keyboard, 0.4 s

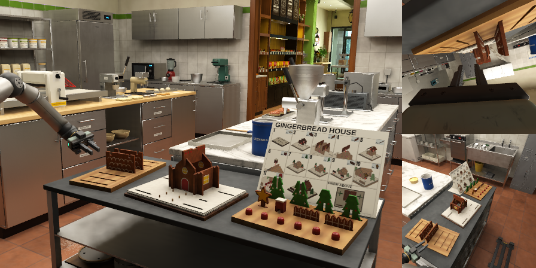R -467 421 1668, 75 30 -59, 65 -21 73, 26. Base. Camera 525, 0 20 98, 100 -1 0

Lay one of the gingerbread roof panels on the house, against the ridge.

> d3 f36 w26 k13 q11 l3
